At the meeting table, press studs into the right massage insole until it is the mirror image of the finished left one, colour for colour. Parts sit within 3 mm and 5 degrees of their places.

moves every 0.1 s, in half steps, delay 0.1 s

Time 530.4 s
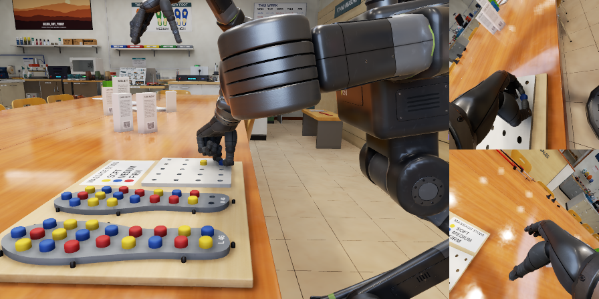C512 R456474476500600500400500508096t515488623i521606624m504606625r487607622l472604602e519466531 L499551438500600500547500412004t518467606i518440608m506456571r490460563l479461556e512496338

Lm500500497r500500497l500499498
Lm500500497l500499498
Lm500500497r500499497l500499498
hold
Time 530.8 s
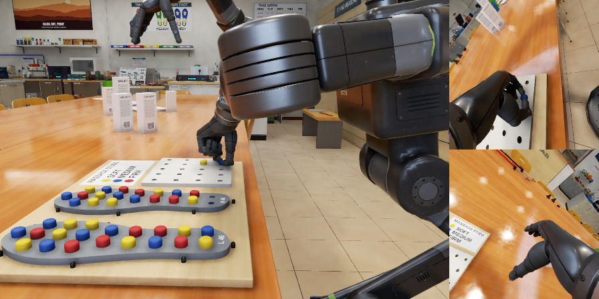C512 R456474476500600500400500508096t515488623i521606624m504606625r487607622l472604602e519466531 L499551438500600500547500412004t518467606i518440608m506456567r490460559l479460554e512496338

Lm500499497l500499498
Lr500499499
hold
hold
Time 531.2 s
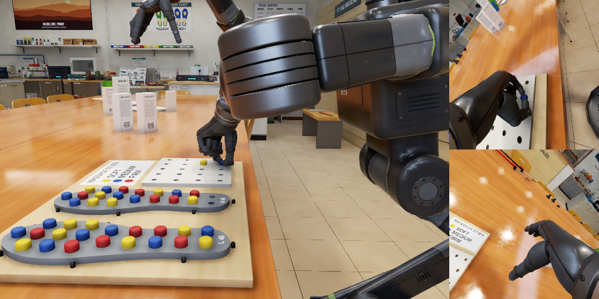C512 R456474476500600500400500508096t515488623i521606624m504606625r487607622l472604602e519466531 L499550438500600500547500412004t518467606i518440608m506455563r490459557l478459551e512496338

L502496500i502508496r499499499
L502492500
L502486500
L504478500
L504472502e496478502
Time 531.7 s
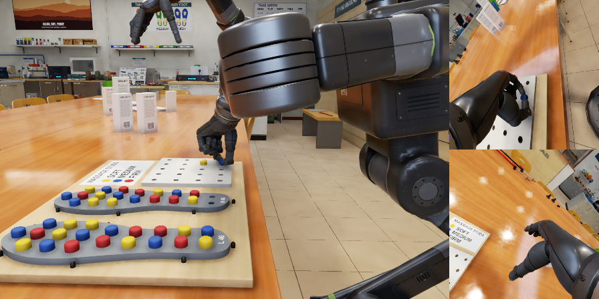C512 R456474476500600500400500508096t515488623i521606624m504606625r487607622l472604602e519466531 L499549438500600500547500412004t518467606i519440608m506455563r490458556l478459551e512495338

L502466502
L500462492500502500500
L498462476
L496470450500504500500
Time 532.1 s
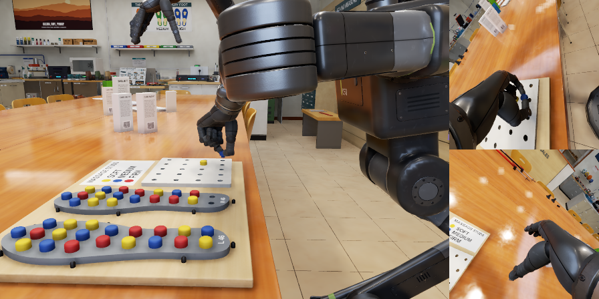C512 R456474476500600500400500508096t515488623i521606624m504606625r487607622l472604602e519466531 L500544438500600500547500412004t518467606i519440608m506455563r490458556l478459551e511491338

L495478426500506500500
L493488408500508500500
L491494398500508500500
L491500396500506500500
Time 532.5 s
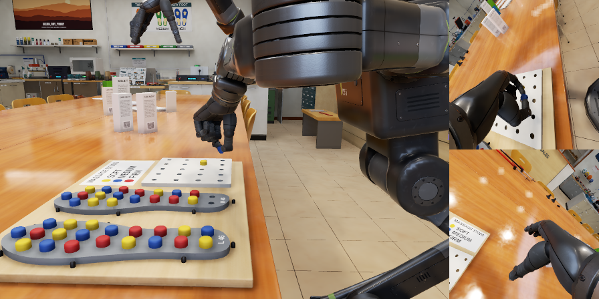C512 R456474476500600500400500508096t515488623i521606624m504606625r487607622l472604602e519466531 L498539425500600500544500410004t518467606i519440608m506455563r490458556l478459551e520488326

L491502392500506500500
L491500394500506498500
L491498398500508498500
L493498402498508500500
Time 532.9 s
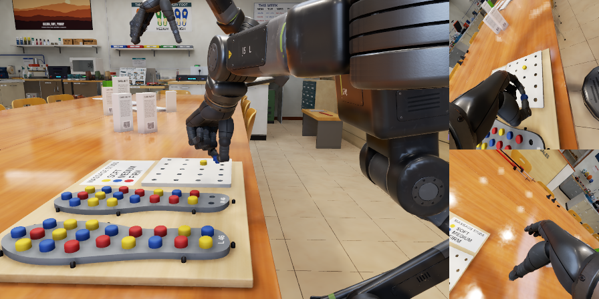C512 R456474476500600500400500508096t515488623i521606624m504606625r487607622l472604602e519466531 L496540405500600500540500408004t518467606i519440608m506455563r490458556l478459551e537487312

L495498406498508500500
L495498416498506500500
L497500430500506500500
L498506448500508500500
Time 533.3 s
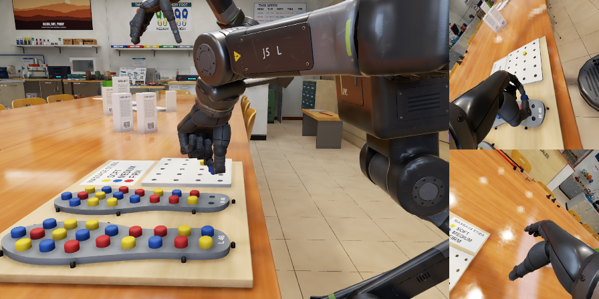C512 R456474476500600500400500508096t515488623i521606624m504606625r487607622l472604602e519466531 L495540386500600500536500407004t518467606i519440608m506455563r490458556l478459551e551487305

L498510464498508500500
L500514480498508500500
L502514492498506500500
L502512500500506500500
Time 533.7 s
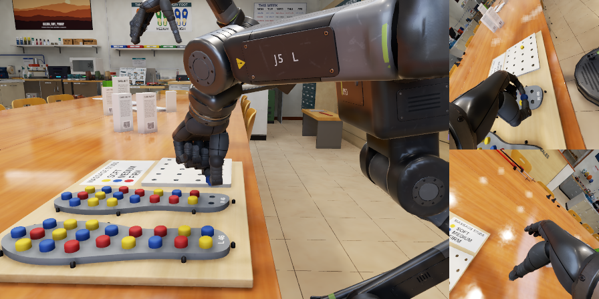C512 R456474476500600500400500508096t515488623i521606624m504606625r487607622l472604602e519466531 L494542378500600500531500405004t518467606i519440608m506455563r490458556l478459551e556487303

L502508502500506500500
L502504502500506500500
L504500502500508500500
L502498502500508500500
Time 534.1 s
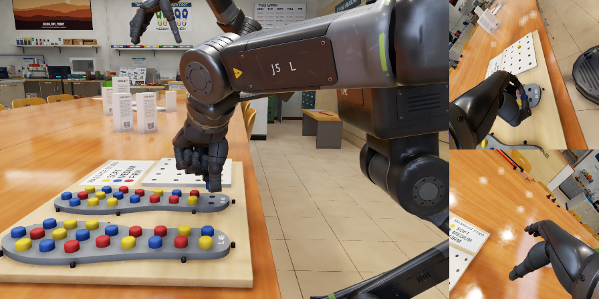C512 R456474476500600500400500508096t515488623i521606624m504606625r487607622l472604602e519466531 L494544378500600500527500404004t518467606i519440608m506455563r490458556l478459551e556487303

L502496502500508500500
hold
L502498502500504500500
hold
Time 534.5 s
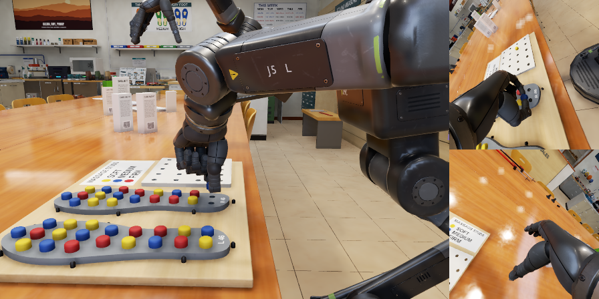C512 R456474476500600500400500508096t515488623i521606624m504606625r487607622l472604602e519466531 L494544378500600500522500403004t518467606i519440608m506455563r490458556l478459551e555488303

hold
hold
L502504500e498494500
L502510500
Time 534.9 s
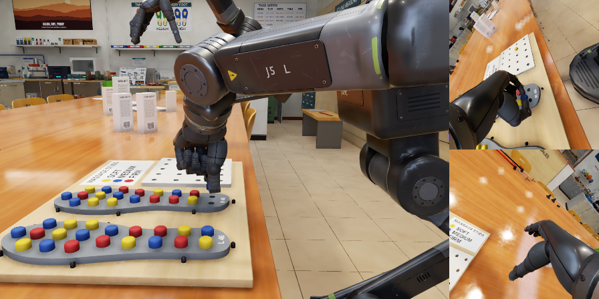C512 R456474476500600500400500508096t515488623i521606624m504606625r487607622l472604602e519466531 L494544378500600500521500402004t518467606i519440608m506455563r490458556l478459551e554488304

L502516500
L502516502
L502514500
L502508500t502493497i501508495r500499499
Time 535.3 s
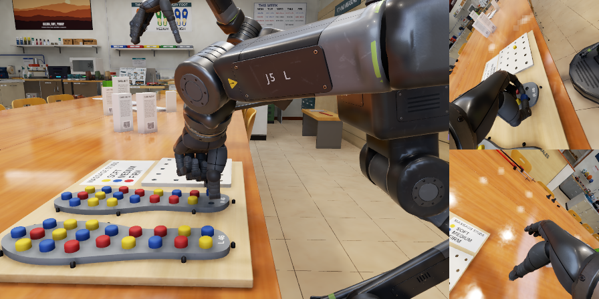C512 R456474476500600500400500508096t515488623i521606624m504606625r487607622l472604602e519466531 L494547378500600500521500402004t518467606i519440608m506455563r490458556l478459551e554487304

hold
L502500502
hold
hold
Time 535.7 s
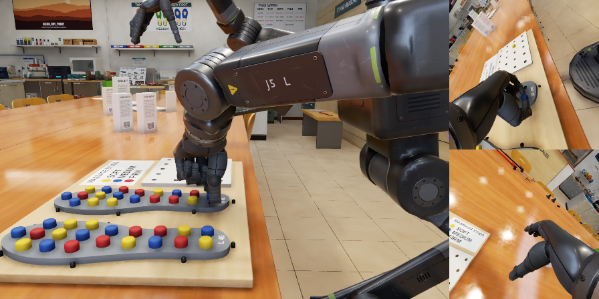C512 R456474476500600500400500508096t515488623i521606624m504606625r487607622l472604602e519466531 L494548378500600500521500402004t519467606i519440608m506455563r490457556l478459551e554488304

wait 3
L502498504
L502500504
hold
L502502502
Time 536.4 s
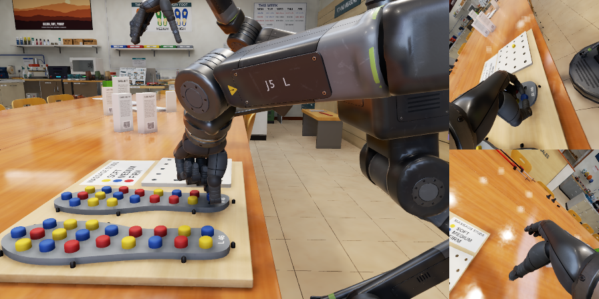C512 R456474476500600500400500508096t515488623i521606624m504606625r487607622l472604602e519466531 L494549378500600500521500402004t519467606i519440608m506455563r490457556l478459551e554488304

L504504502
L504506502
L504506502
L502508502
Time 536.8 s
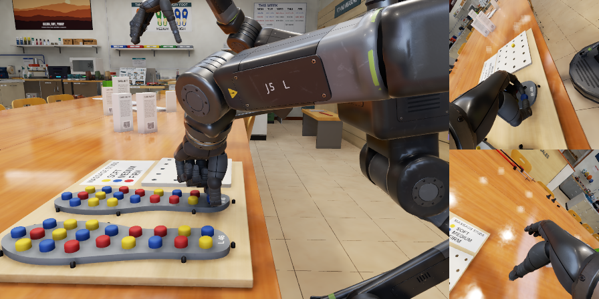C512 R456474476500600500400500508096t515488623i521606624m504606625r487607622l472604602e519466531 L494549378500600500521500402004t519467606i519440608m506455563r490457556l478459551e554488304

L500508502
L500508502
hold
hold
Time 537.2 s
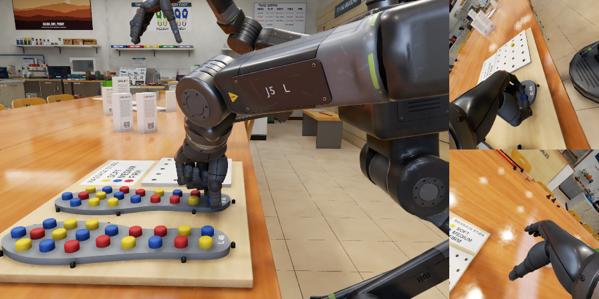C512 R456474476500600500400500508096t515488623i521606624m504606625r487607622l472604602e519466531 L494551378500600500521500402004t519468606i519441607m506455563r490457556l478459551e554488304

Lt500493498
L502506502498500500500
hold
hold
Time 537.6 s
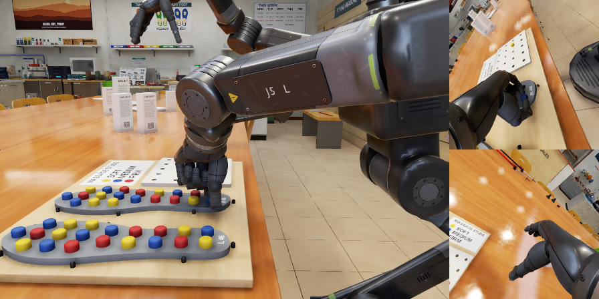C512 R456474476500600500400500508096t515488623i521606624m504606625r487607622l472604602e519466531 L494551378500600500521500402004t520468606i519441607m506455563r490457556l478459551e554488304

L502502502t499495498i500506498
L502498502t500498499i500502499
L502496500t500501500i500499500
Lt500502500
L502494502t500503500i500498500
L502492502t500503500i500498500
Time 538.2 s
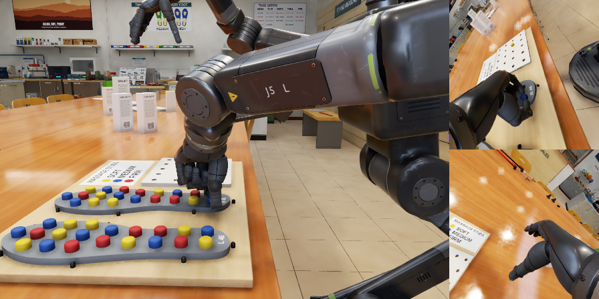C512 R456474476500600500400500508096t515488623i521606624m504606625r487607622l472604602e519466531 L494551378500600500521500402006t519469606i519439607m506455563r490457556l478459551e554488304

Lt500503500i500497500
Lt500501500i500497500m500501502r500501502l500501502
Lt499500500m500501506r500502504l500501503
Lt498499500i499498500m500502507r500501503l500501503
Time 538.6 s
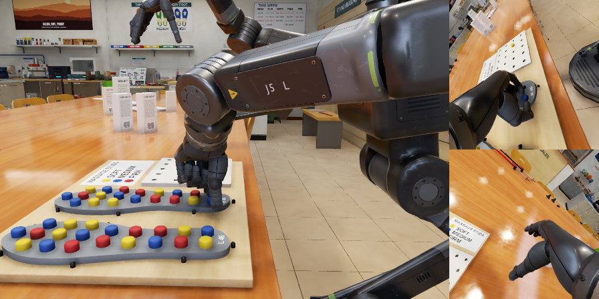C512 R456474476500600500400500508096t515488623i521606624m504606625r487607622l472604602e519466531 L494550378500600500521500402011t520472606i519436607m506456563r490457556l478459551e554488304

Lm500501507r500501506l501501506
Lt499500500m500500505
Lm500499504r500500504l501501504
Lr500500502
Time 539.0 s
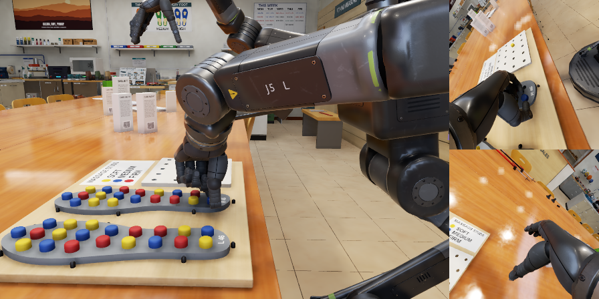C512 R456474476500600500400500508096t515488623i521606624m504606625r487607622l472604602e519466531 L494550378500600500521500402010t518471606i518435607m506457572r490459563l479460558e554488304

Lr500500502
Lt500495500i500504500l500500501
hold
L502496502i501504500
Lt500503500i501504500
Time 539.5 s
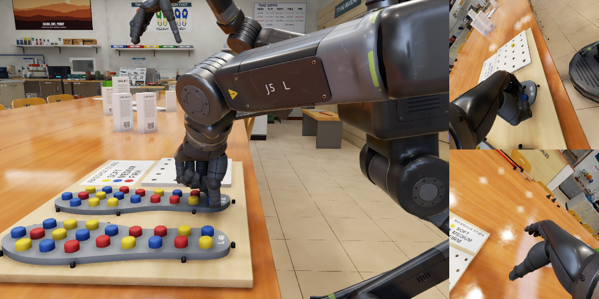C512 R456474476500600500400500508096t515488623i521606624m504606625r487607622l472604602e519466531 L494550378500600500521500402007t518469606i518437607m506457574r490459566l479461560e554488304

Lt500503500i501504501
Li500504501
Li500505500
Lt500499499i500501499
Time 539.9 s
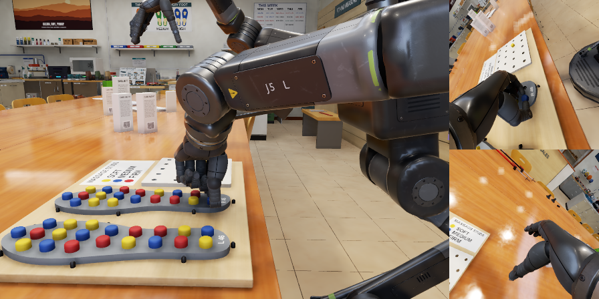C512 R456474476500600500400500508096t515488623i521606624m504606625r487607622l472604602e519466531 L494550378500600500521500402007t518471607i519441608m506457574r490459566l479461560e554488304

Lt500496499i500502498m500500499r500500499l500500498
Lt500495498i500503497m500500497r500500497l501500497
Lt500495498
Li501506498m500500497r500500497l501499497
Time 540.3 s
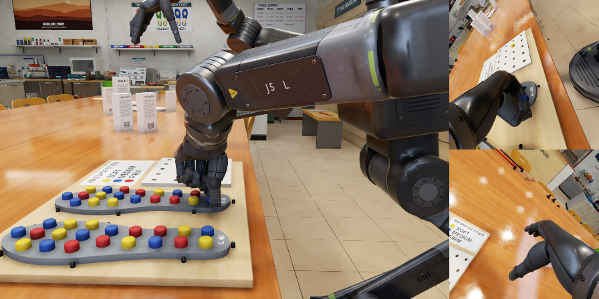C512 R456474476500600500400500508096t515488623i521606624m504606625r487607622l472604602e519466531 L494550378500600500521500402005t518469606i518441608m506456573r490459564l479461558e554488304

Lt500499499i501505498m500500497r500500497
Lt500499499m500500497l500500498
Lm500500497r500500497l500500498
Lm500500497r500499498
